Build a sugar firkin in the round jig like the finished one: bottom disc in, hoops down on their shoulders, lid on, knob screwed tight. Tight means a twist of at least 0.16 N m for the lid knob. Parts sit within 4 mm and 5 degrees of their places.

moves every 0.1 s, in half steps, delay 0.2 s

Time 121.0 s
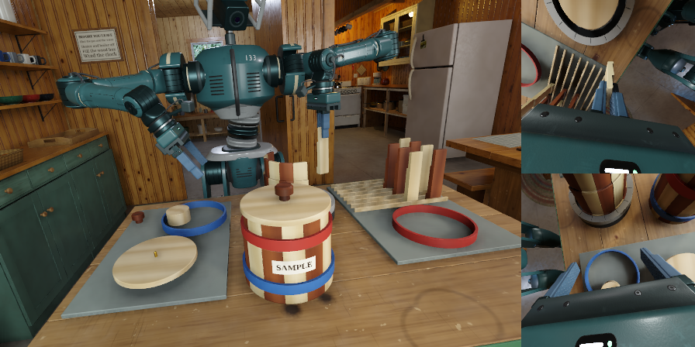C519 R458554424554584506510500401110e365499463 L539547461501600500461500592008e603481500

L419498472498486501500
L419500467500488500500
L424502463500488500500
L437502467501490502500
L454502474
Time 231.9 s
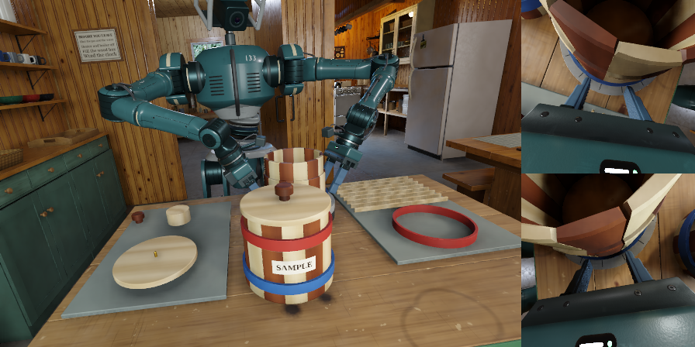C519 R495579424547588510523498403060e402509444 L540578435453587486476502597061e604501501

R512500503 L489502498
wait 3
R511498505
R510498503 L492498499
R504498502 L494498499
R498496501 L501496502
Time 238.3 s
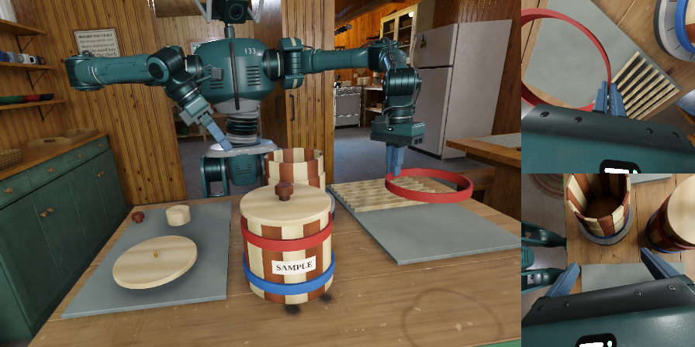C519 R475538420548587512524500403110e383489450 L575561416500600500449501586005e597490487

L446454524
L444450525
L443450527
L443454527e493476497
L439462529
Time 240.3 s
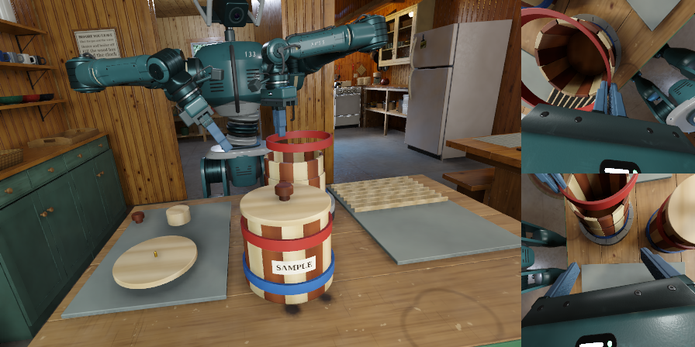C519 R475538420548587512524500403110e383490450 L509540446500600500449500586005e579476470

hold
hold
hold
hold
hold
L500504500
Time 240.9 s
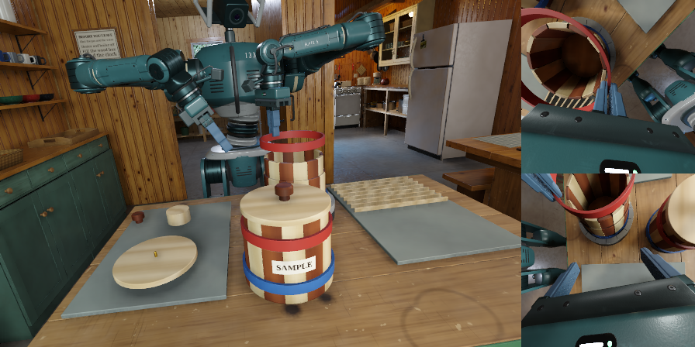C519 R475538420548587512524500403110e383490450 L506540448500600500449500586005e578475470

L500506500
L502508499
L502512499
L502514499
L502516499
L502516499
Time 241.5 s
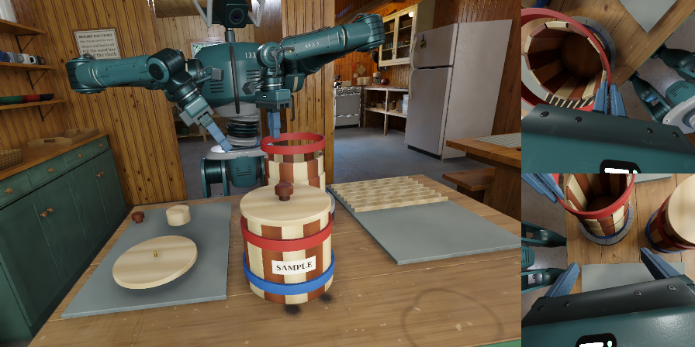C519 R475538420548587512524500403110e383490450 L507542448500600500449500586005e578477469

L500514500
L500510500
L500510500
L502508499
L502508499
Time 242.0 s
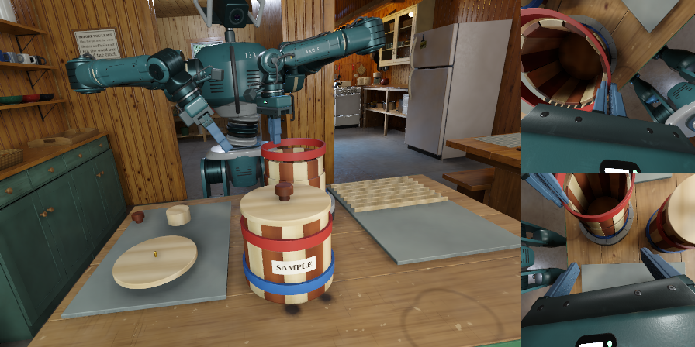C519 R475538420548587512524500403110e383490450 L507546447500600500449500586005e578479469

L500508500
L498508501
L498506501
L500506500
hold
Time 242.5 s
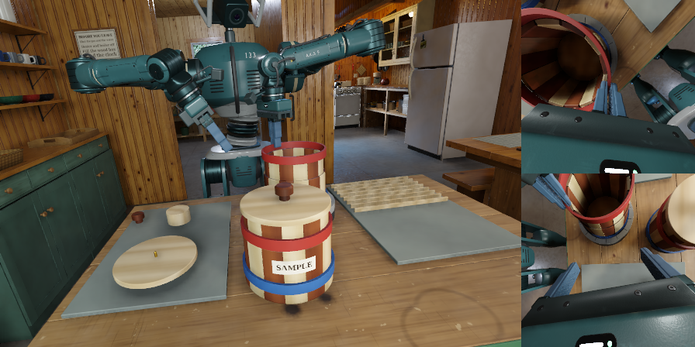C519 R475538420548587512524500403110e383490450 L507548447500600500449500586005e578480469

L499502498
hold
L500500500
hold
hold
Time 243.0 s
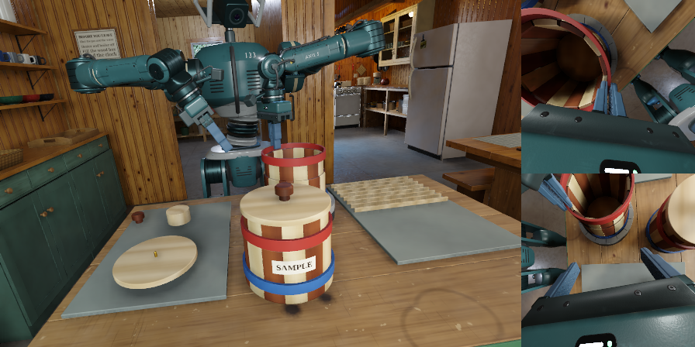C519 R475538420548587512524500403110e383490450 L507549447500600500449500586005e578480468

hold
L500500500500500500515
hold
hold
hold
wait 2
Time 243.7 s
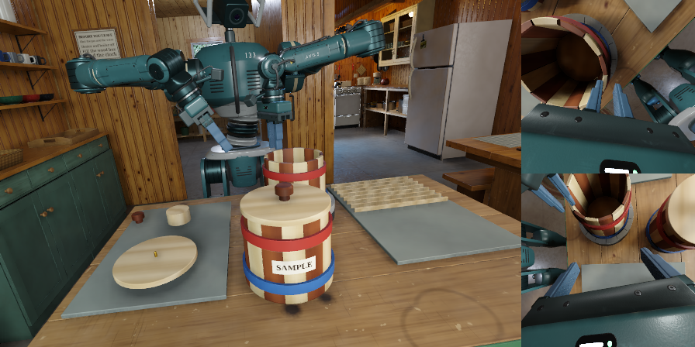C519 R475538420548587512524500403110e383490450 L507549447500600500449500586020e578480468

R496502495498496501460 L500496500
R492506489495492504460 L500490500
R486510483494488505460 L499482498
R481514477490482507460 L500476500
R476516470488476511460 L507472503498500504500
R471516467487472512460 L516472506496500508540
R468518462485472513460 L526482508492500513500
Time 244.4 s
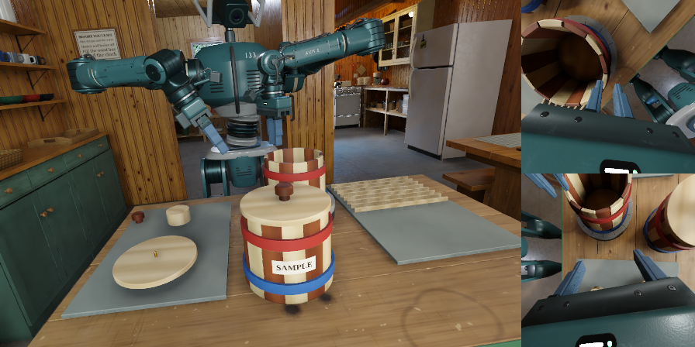C519 R472540416544589512533496406082e384490450 L507545447500600500449500586020e578479469

R468520459484470512462 L531492509490500517500
R468518459484468512500 L535498511490500520500
R468518459483470514500 L535498511487500519500e561514567
R466520460483470514500 L534498510488500518500
R466520460485468513500 L534498510488500518500
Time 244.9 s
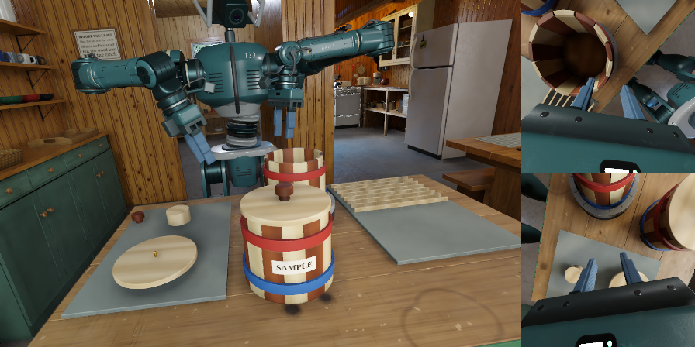C519 R464545406531595510558489419037e388490448 L514541449487599493449500586052e591480480

R466522460485470513500 L534500510490500520500
R469520461482470513500 L536500509488500521500
R468518459482470513500 L536498506488500521500
R468518459485468513500 L535498504488500518500
R468520459485468513500 L533502501488500518500
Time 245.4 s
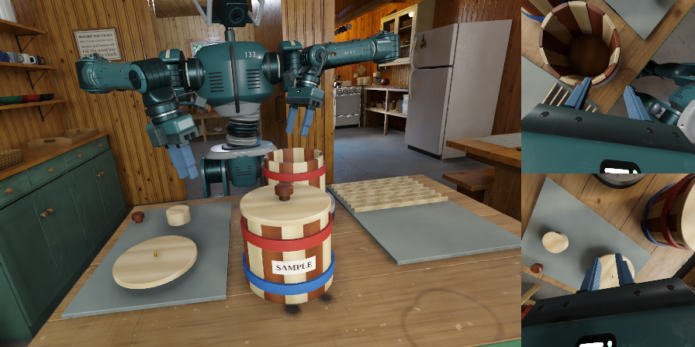C519 R455550395517598502580487441026e392490446 L523541452470593482449500586060e604486501

R470520458484470512500 L529506499490500520500
R468518456482470513500 L528506497490500520500
R468518456482470513500 L526506496488500518500
R470524458484470512500 L524508492488500518500
R472534458484470512500 L522512489490500520500
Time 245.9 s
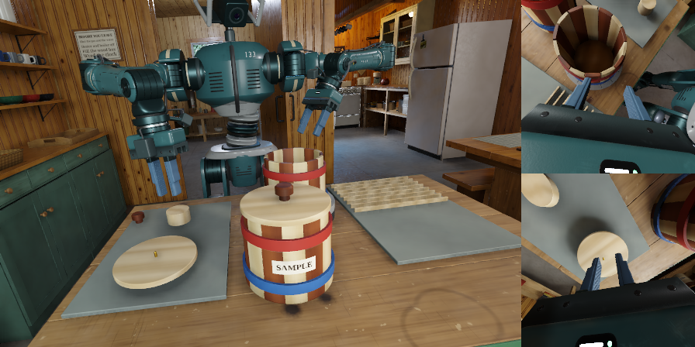C519 R447555384506599491594491468026e394491445 L531541452453584472449500586060e610491521

R473554463487472512500 L521512485488500521500
R478568469488478511500 L523512484488500521500
R487566482492488506500 L523510484488500518500
R495554494 L520510483490500517500
R500538500 L517510486492500516500
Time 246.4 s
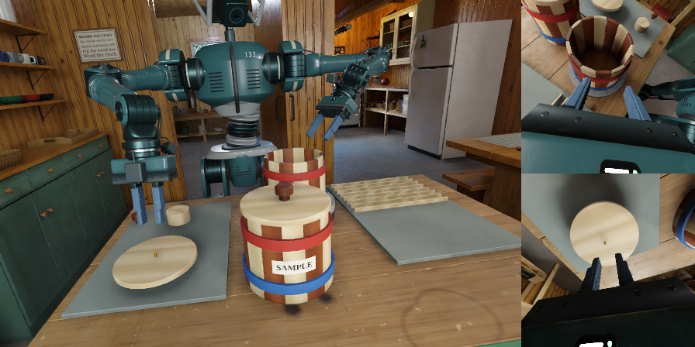C519 R440567374499598479600499494026e396497445 L538544449439570464449500586060e610493532

R500526500 L516508488492500513500
R500518500 L513506491493500510500
R500512500 L510504493495500506500
R500506500
R500502500
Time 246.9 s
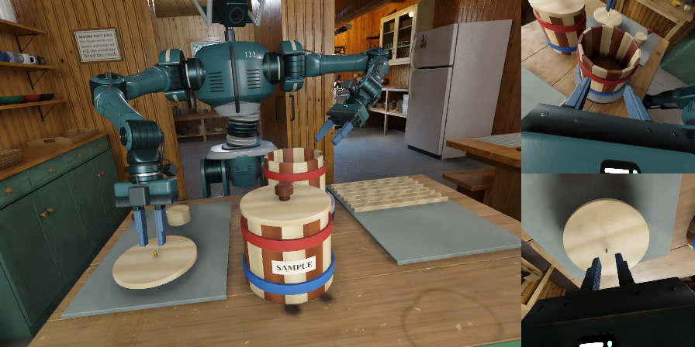C519 R439577373499597478600500496026e398502445 L543546445430558458449500586060e610494535

hold
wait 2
R500504500
R499508498
R499512498
R500514500
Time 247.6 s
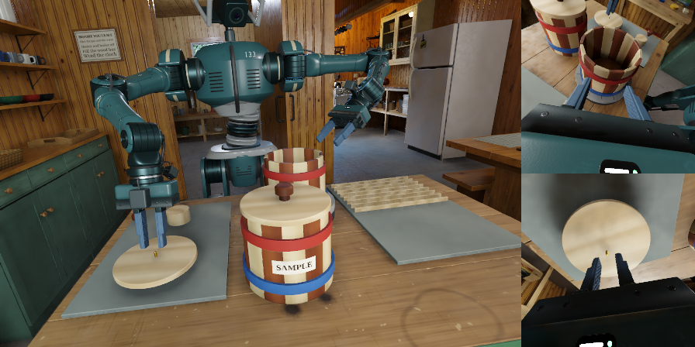C519 R439578373499597477600500496026e398503445 L543546445430558458449500586060e610494535

R500516500500498500500
R499516498
R500514500
R500510500
hold
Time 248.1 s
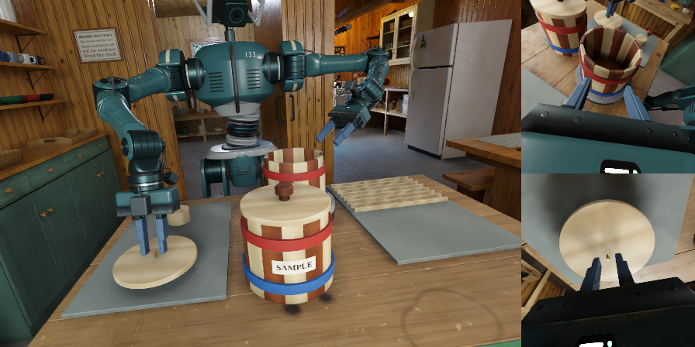C519 R439582373499597478600500496026e399505445 L543546445430558458449500586060e610494535

hold
R503500500500500500474
hold
R500500500
hold
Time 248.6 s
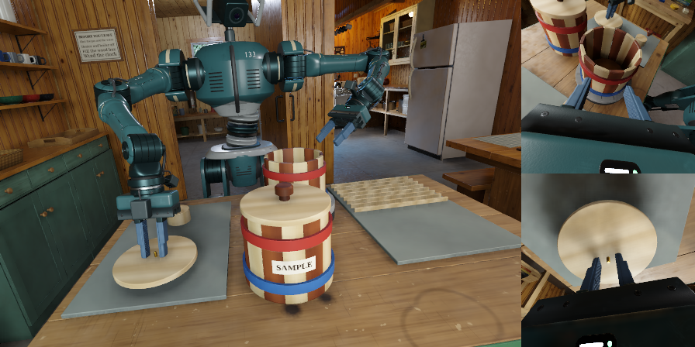C519 R439583373499597478600500496020e400506445 L543546445430558458449500586060e610494535

hold
hold
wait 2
R500496500
R499492498
R499486498
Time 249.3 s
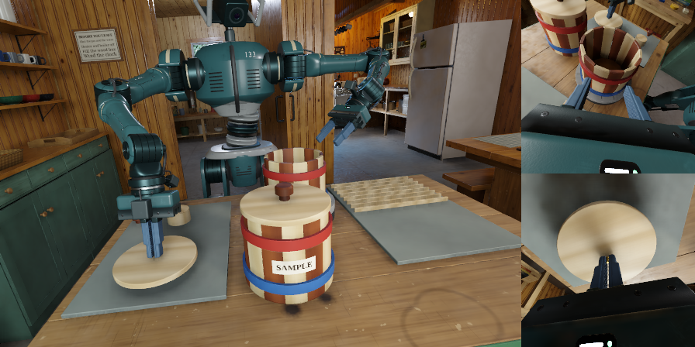C519 R439583373499597478600500496005e400506445 L543546445430558458449500586060e610494535

R500482500
R503470500
R501456502
R502442503
R505436506500498500500
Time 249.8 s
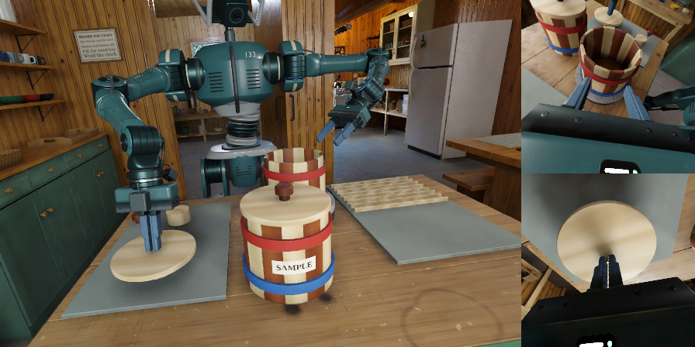C519 R439578373499597478600500496005e399504445 L543546445430558458449500586060e610494535

R513436515500494500500
R519440526500490500500e481460504
R526446536500488500500 Le500502503
R529452541500486500500e482468506
R530458545502486499500 Le501508504
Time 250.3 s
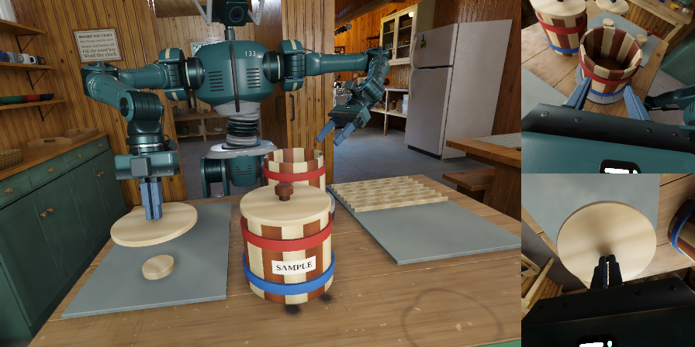C519 R442562377500597477600500502005e394495445 L543546445430558458449500586060e610493534

R532454544502486499500
R533460545501486502500
R535456541500484500500
R536462543500484500500e498474504
R536464543500484500500
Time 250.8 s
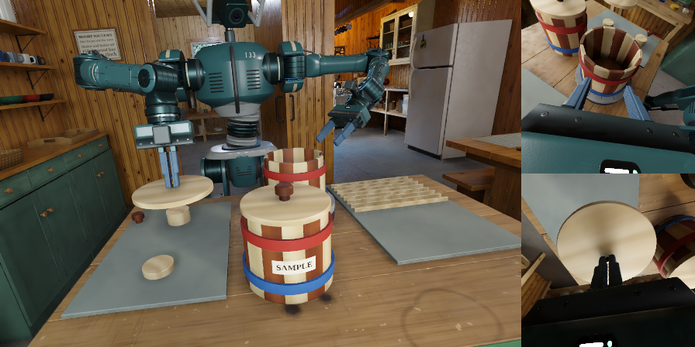C519 R451549390504597478599500516005e390487447 L543546445430558458449500586060e610494535

R540466542500484500500
R546470540502484499500
R552476541502484499500
R554480540500484500500
R556486536500484500500
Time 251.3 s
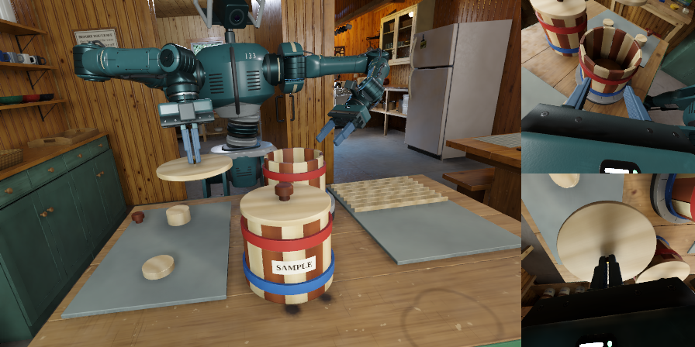C519 R461542400507597479596500530005e391482447 L543546445430558458449500586060e610495535

R559492534500484500500
R561496530500484500500
R563498529500484500500
R563500529500486500500
R563500529500486500500
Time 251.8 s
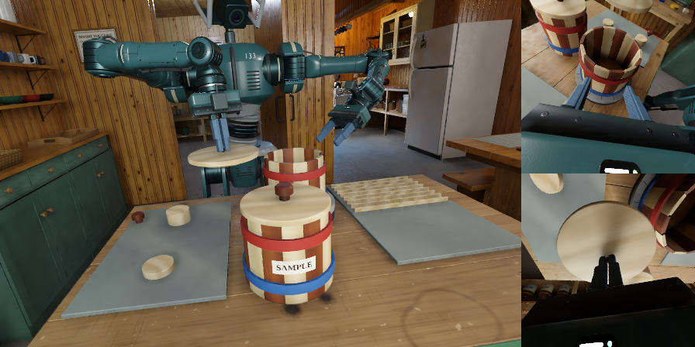C519 R477539409510597480590500543005e399481445 L543546445430558458449500586060e610495535

R562500532499484498500
R561498533499484498500
R559498534500486500500e546492496
R561498533500486500500
R562498532500484500500
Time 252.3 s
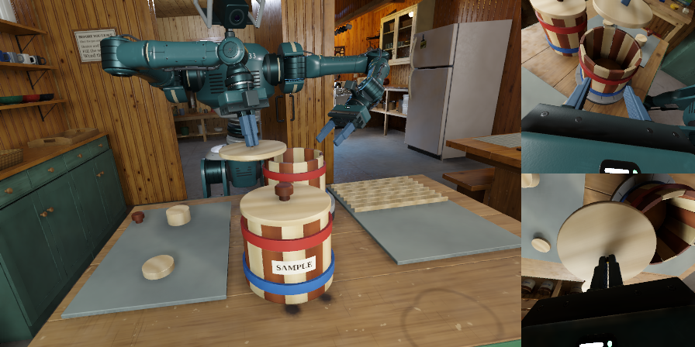C519 R493539418513597481583500556005e411481443 L543546445430558458449500586060e610495535

R562500532502484499500
R562498532502486499500
R559500531500486500500
R549500527499488498500
R538500519499490498500
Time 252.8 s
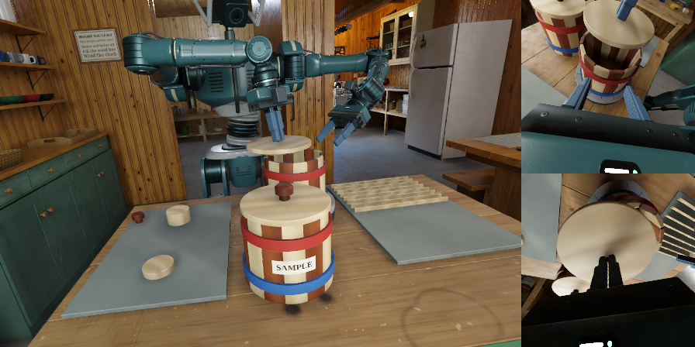C519 R512539427515598484574500567005e428481443 L543547445430558458449500586060e610494535

R525502511500492500500
R516504508
R506506505
R501508502
hold
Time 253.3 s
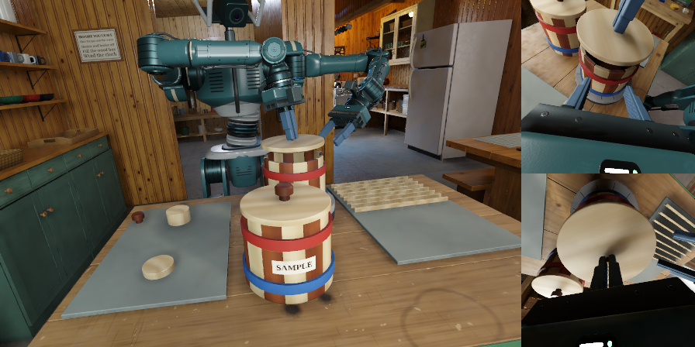C519 R518540430516597485570500571005e434481444 L543547445430558458449500586060e610494535

hold
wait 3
R502500499
R502504499
R502506499
R500508500
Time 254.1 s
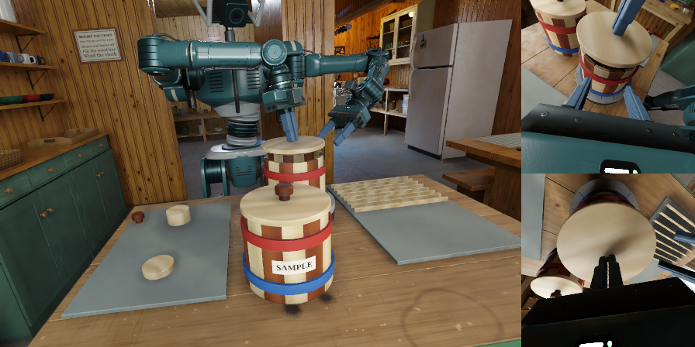C519 R518541430516597485570500571005e434482444 L543546445430558458449500586060e610494535

R500508500498500501500
R500510500
R500508500
R500508500
R500506500
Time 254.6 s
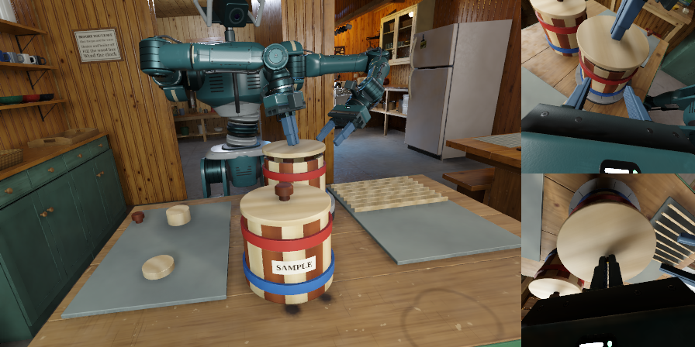C519 R518544430516597484570501572005e435483444 L543546445430558458449500586060e610494535

R500506500
R498506501
R498506501
R500504500
R500504500
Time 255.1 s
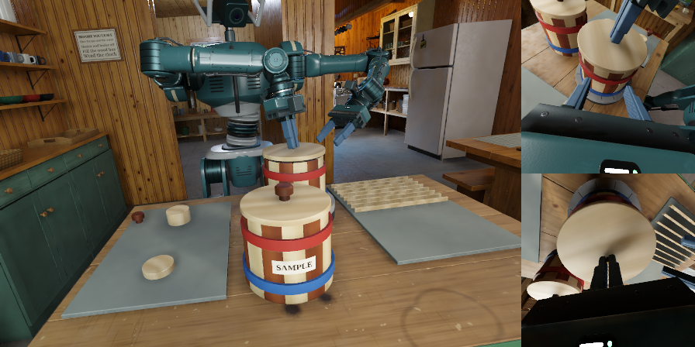C519 R518546430516597484570500571005e435484443 L543546445430558458449500586060e610494535

hold
R500502500
hold
hold
hold
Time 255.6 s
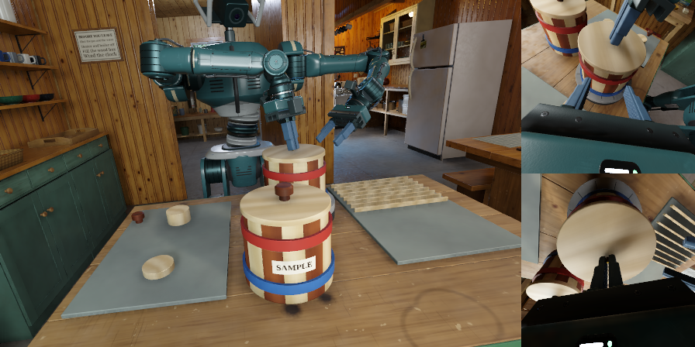C519 R518547430516597484570500571005e435485443 L543546445430558458449500586060e610494535

R500500500
R500504500
hold
R500506500
R500508500
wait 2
R500506500
R502504499
R502502499
R500500500
hold
R500500500501500502515
hold
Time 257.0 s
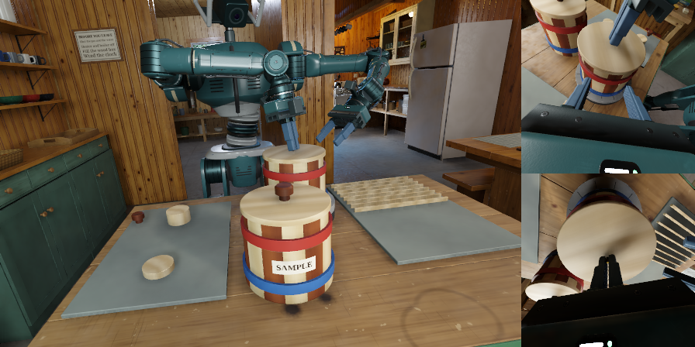C519 R518547430516597484570500571005e435485443 L543547445430558458449500586060e610494535

hold
hold
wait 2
R500496500
R500492500
R500484500
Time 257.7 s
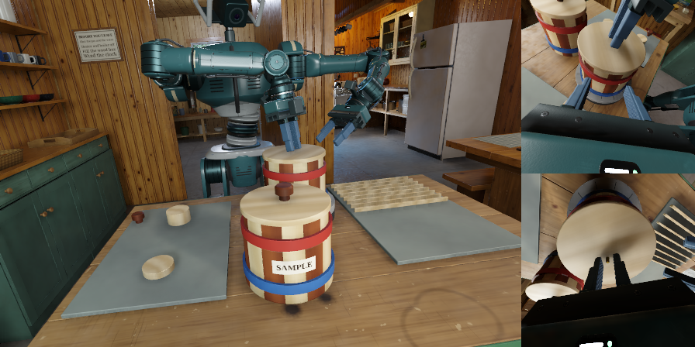C519 R518547430515598484570501571020e435485444 L543546445430558458449500586060e610494535

R497478500500498500500
R493468500500496500500
R484462499498490501536
R467472499498478504500
R452490502498468504500
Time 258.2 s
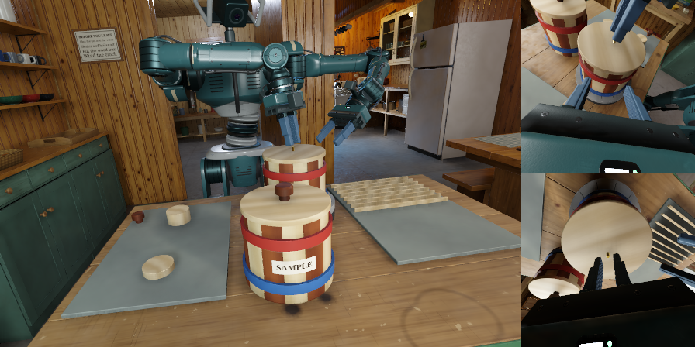C519 R517541430516598484568501573020e433481444 L543546445430558458449500586060e610494535

R444500501499464506500
R443504499499462506500
R443504499499462508500
R441504500499462508500
R441502500500464507500
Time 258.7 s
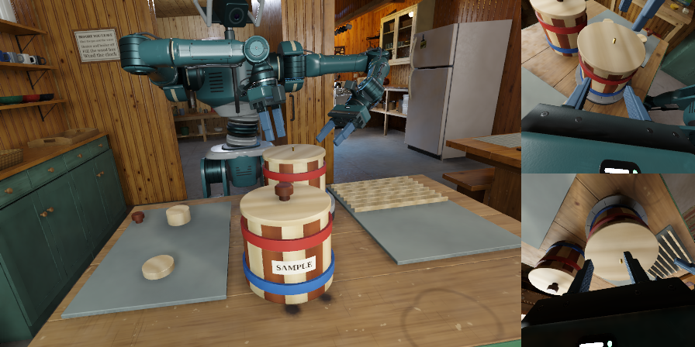C519 R504539430516598487543505590056e419481442 L543546445430558458449500586060e610494535

R440500502500464507500
R438500500500462507500
R440502499501462509500
R443502499501464509500
R444502501501464509500
